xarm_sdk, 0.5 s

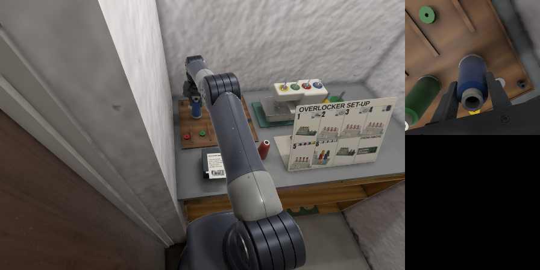R 723 85 104, 0 0 -100, 27 96 0, 40. Base. Head -7 54. Camera 15 145 817, 58 -8 -81, -13 -99 0
arm.set_servo_cartesian([723.3, 85.0, 103.6, -179.9, 0.0, 164.1])
arm.set_gripper_position(313)
base.move(0.0, 0.0, 0.0)
head.move(-7.3, 54.0)

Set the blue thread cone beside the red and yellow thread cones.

arm.set_servo_cartesian([652.4, 42.1, 167.7, -180.0, 0.2, 162.3])
arm.set_gripper_position(236)
base.move(0.0, 0.1, 0.0)
head.move(-7.2, 53.9)
